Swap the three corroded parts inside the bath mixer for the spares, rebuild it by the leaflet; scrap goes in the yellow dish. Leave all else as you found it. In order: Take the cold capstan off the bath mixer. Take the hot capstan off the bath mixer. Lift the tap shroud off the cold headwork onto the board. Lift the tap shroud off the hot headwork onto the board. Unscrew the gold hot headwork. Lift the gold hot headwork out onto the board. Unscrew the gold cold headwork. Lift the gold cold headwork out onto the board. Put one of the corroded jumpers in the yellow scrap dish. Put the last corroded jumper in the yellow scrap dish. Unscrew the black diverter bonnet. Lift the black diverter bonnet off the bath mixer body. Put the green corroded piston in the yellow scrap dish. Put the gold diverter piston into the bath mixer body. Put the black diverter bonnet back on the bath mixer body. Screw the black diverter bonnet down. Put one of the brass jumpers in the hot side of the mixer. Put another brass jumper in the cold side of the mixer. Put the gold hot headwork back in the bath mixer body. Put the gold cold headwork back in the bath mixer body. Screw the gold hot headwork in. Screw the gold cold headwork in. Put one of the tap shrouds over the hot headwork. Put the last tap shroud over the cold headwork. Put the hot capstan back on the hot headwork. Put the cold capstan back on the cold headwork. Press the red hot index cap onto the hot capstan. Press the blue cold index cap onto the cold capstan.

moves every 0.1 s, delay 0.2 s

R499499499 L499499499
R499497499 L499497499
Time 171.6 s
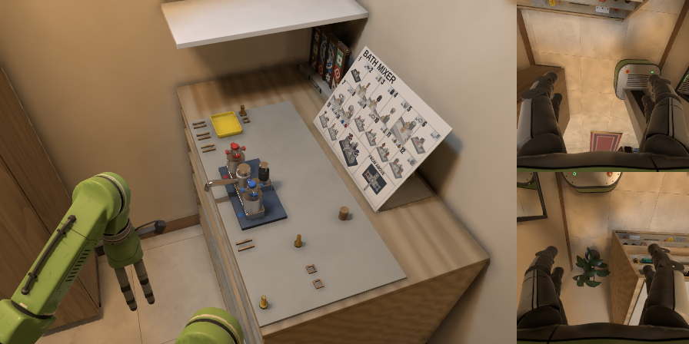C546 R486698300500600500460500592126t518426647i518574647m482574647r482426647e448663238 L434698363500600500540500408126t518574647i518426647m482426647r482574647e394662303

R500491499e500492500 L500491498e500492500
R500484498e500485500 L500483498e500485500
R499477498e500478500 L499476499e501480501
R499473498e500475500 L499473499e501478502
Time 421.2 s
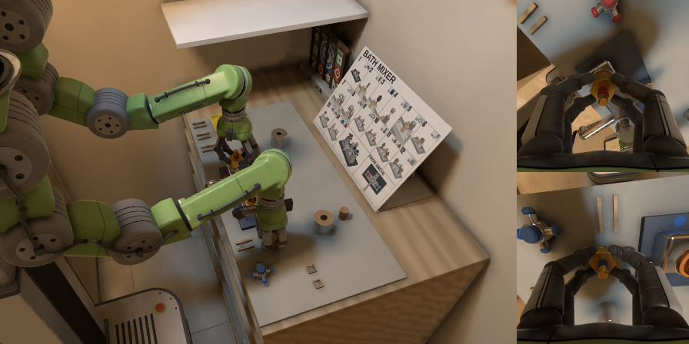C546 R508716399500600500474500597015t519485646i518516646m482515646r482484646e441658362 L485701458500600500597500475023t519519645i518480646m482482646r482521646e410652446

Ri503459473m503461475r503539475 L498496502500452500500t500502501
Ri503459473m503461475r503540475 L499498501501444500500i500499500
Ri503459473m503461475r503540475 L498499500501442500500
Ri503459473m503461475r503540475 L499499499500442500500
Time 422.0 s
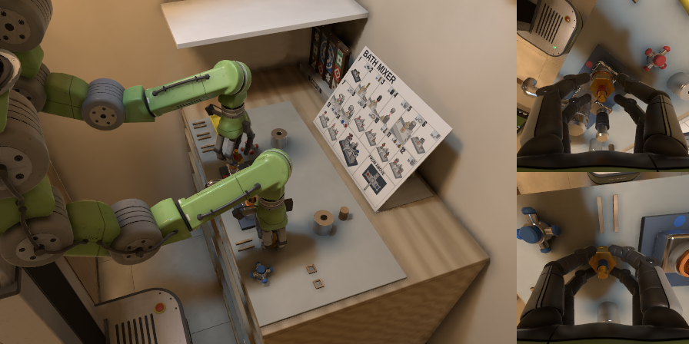C546 R508716399500600500474500597015t519485646i518516646m482515646r482484646e441658362 L485699459500600500539500592035t518526647i518474646m482474646r482526647e409645446

Ri503459473m503461475r503540475 L499499500500441500500
Rt498527486i503458473m503460475r503540475 L499500499500441500500
Ri503458472m503460474r503540474 L499499499500441500500
Ri503458472m503460474r503540474 L499499499500441499500
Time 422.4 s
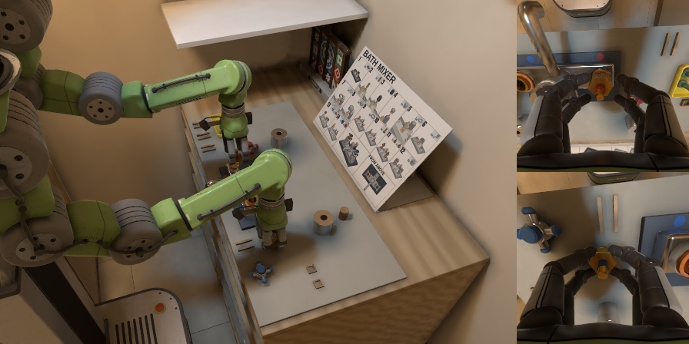C546 R508716399500600500474500597015t518485646i518516646m482515646r482484646e441658362 L485699459500600500454500589036t518526647i518474646m482474646r482526647e409640446

Ri503458473m503460475r503540475 L499499500500441500500
Ri503459473m503461475r503540475 L498500500500441500500
Ri503459473m503461475r503540475 L499499500500441500500
Ri503459473m503461475r503539475 L499499500500441500500
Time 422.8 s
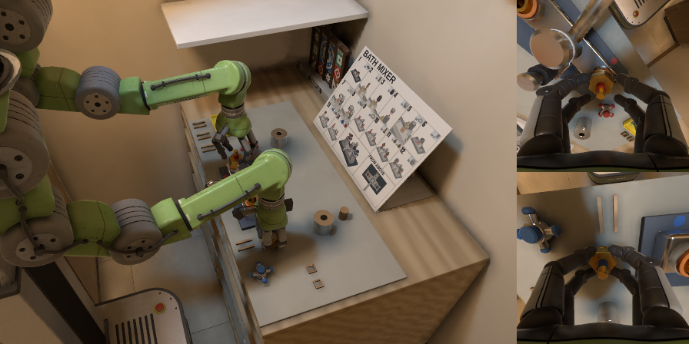C546 R508716399500600500474500597015t518485646i518516646m482515646r482484646e441658362 L485699459500600500402500522036t518526647i518474646m482474646r482526647e409636446

Ri503459473m503461475r503539475 L499499500500441500500
Ri503459473m503461475r503539475 L499500499500442500500
Ri503459473m503461475r503539475 L499499499501441500500
Ri503459473m503461475r503539475 L499499499501441500500
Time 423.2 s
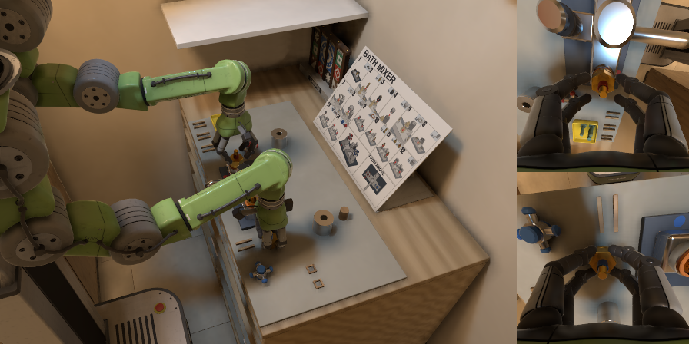C546 R508716399500600500474500596015t518485646i518516646m482515646r482484646e441658362 L485699459500600500428499431036t518526647i518474646m482474646r482526647e409632446

Ri503459473m503461475r503539475 L498500500500441499500
Ri503459473m503461475r503539475 L499501499500447499500
Ri503459473m503461475r503539475 L500503498500459500500
Ri503459473m503461475r503539475 L500505497500474500500t500495500i500505500m500505500r500494500
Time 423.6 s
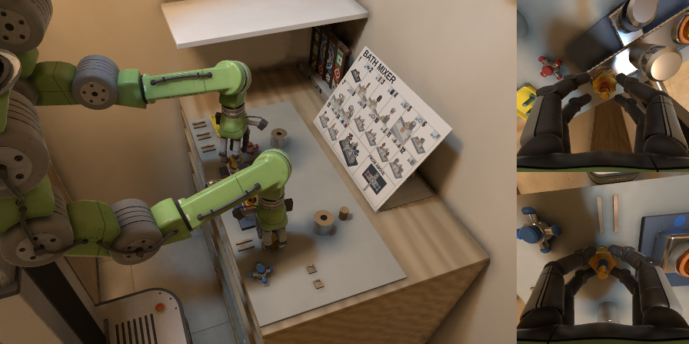C546 R508716399500600500474500596015t518485646i518516646m482515646r482484646e441658362 L485699459500600500503500400036t518526647i518474646m482474646r482526647e409631446

Ri503459473m503461475r503539475 L499507498500489500500t500489500i500510500m500511500r500489500
Ri503459473m503461475r503539475 L499506498t500489500i500511500m500511500r500489500
Ri503459473m503461475r503539475 Lt500491497i500513496m500514496r500486496
Ri503459473m503461475r503539475 Lt500479489i500531484m500530484r500469483
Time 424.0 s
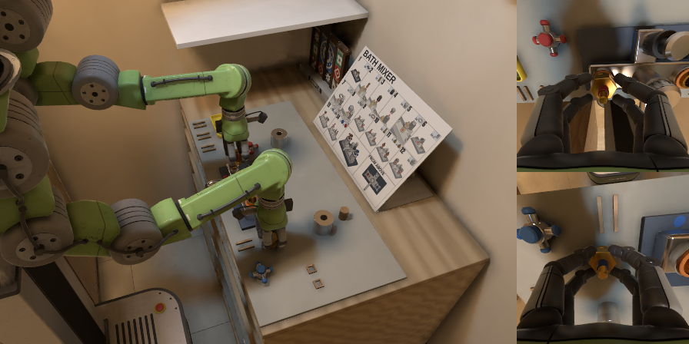C546 R509716399500600500474500596015t518485646i518516646m482515646r482484646e441658362 L485702458500600500527500404022t518519647i518480646m482481647r482520647e409631446

Ri503459473m503461475r503539475 Lt500469480i500546468m500543469r500455468
Ri503459473m503461475r503539475 Lt500473484i500541474m500538475r500460474
Ri503459473m503461475r503539475 L499498500500506500500t499479489i500535480m500532482r500466481
Ri503459473m503461475r503539475e501499500 L499498500500517500500t499479489e501512500
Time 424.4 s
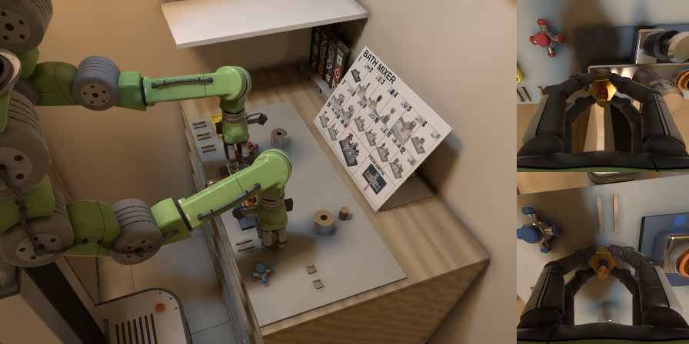C546 R509716399500600500474500597015t518485646i518516646m482515646r482484646e441658362 L485702458500600500526500404016t519514645i518483645m482485645r482516645e409631446

Ri503459473m503461475r503539475 L499498500500530500500i500536480
Ri503459473m503461475r503539475 L499498500500544500500t499477488i500538478m500534480r500464479
Ri503459473m503461475r503539475 L499499500500552500500
Ri503459474m503461476r503539476 L499499499500554500500t499474485i500542473m500538475r500460474
